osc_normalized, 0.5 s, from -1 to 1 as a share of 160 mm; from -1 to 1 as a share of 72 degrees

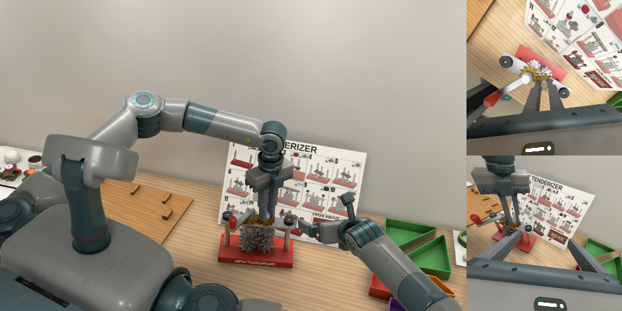R 607 -273 229, 65 53 -54, 63 -78 0, 128. L 625 -92 161, 0 0 -100, 89 -46 1, 18. Base. Camera -460 -565 1169, 73 39 -57, 49 -87 2

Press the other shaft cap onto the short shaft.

[0.000, 0.000, 0.000, 0.000, 0.000, 0.000, -1.00, -0.001, 0.007, -0.012, 0.000, 0.000, 0.000, 1.00, 0.000, 0.000, 0.000]
